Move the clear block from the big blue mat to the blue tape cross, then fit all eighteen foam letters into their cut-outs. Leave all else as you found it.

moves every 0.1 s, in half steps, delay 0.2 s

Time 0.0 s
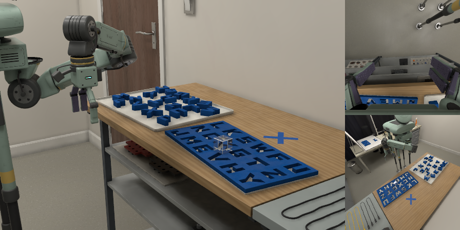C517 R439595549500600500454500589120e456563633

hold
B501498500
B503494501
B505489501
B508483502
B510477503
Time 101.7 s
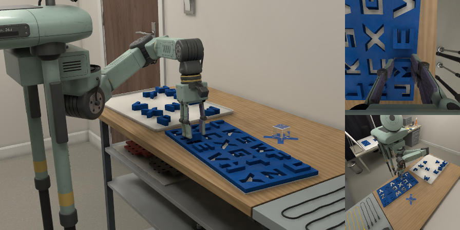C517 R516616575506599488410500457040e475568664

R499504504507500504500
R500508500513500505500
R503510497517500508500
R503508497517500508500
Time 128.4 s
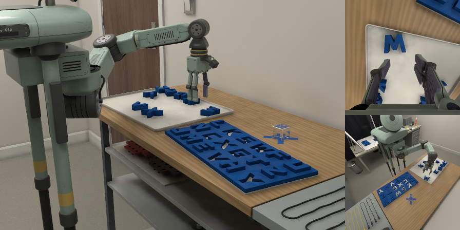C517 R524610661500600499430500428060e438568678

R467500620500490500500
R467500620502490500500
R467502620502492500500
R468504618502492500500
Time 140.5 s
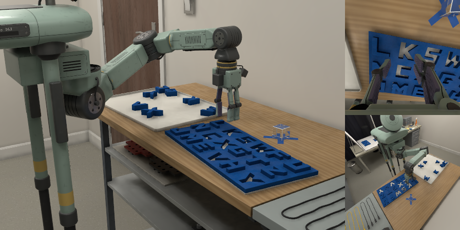C517 R543610597500600499558500418056e477563661

R488502628500486500500
R488500628502486500500
R486502626502486502500e447516525
R487506604502488500500e463518518
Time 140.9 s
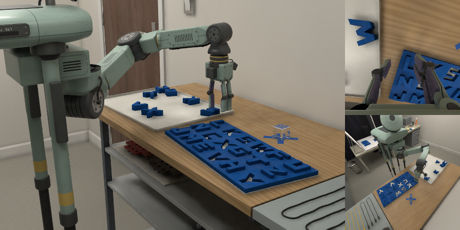C517 R539610628500600499567499426056e461566671

R492512584502490500500e470514514
R494514554502492500500
R498512528
R500506510
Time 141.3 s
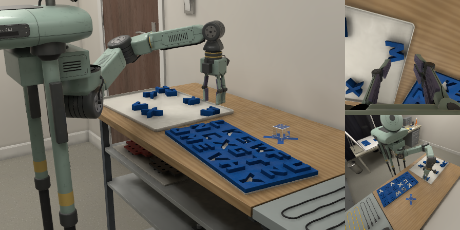C517 R537611649500600500573500431056e452569675

hold
hold
hold
R500522498
R500542498
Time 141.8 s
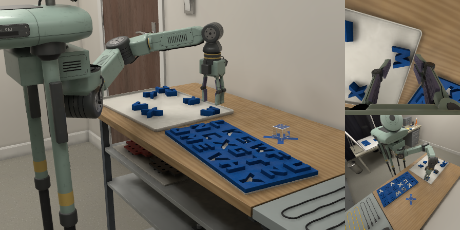C517 R536613655500600500575500433056e451570676

R500544500
R500530500
R500514500
hold
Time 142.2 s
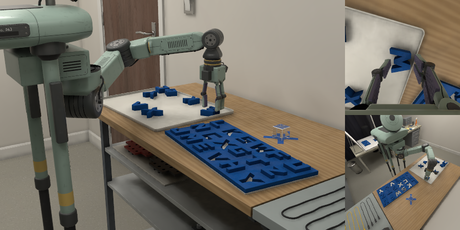C517 R537619655500600500574500433056e450573677

hold
R500500500500500500476
hold
hold
